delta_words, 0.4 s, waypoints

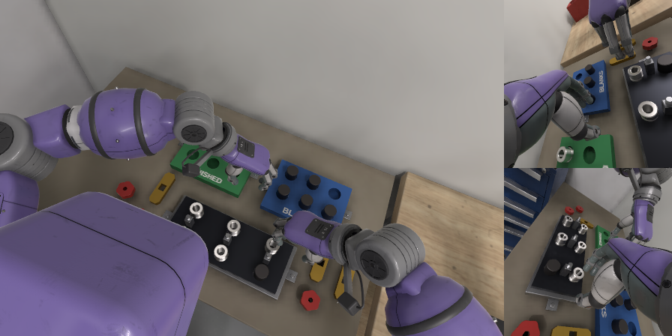R 125 601 152, -1 100 0, -77 -1 64, 45, tips 15 17 124, 24 77 125, 6 77 125, -10 40 65. L 33 605 299, 0 100 1, -100 0 5, 44, tips 15 -17 124, 24 -76 126, 6 -77 125, -10 -40 66. Camera 709, 6 87 48, 100 -7 0

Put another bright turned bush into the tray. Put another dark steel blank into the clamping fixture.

R right 96 down 21 away 92 cw 9 close 1t500499500i500500500m500500500r500500500 L right 51 down 3 near 116 cw 8 close 1t500500500i500500500m500500500r500499499
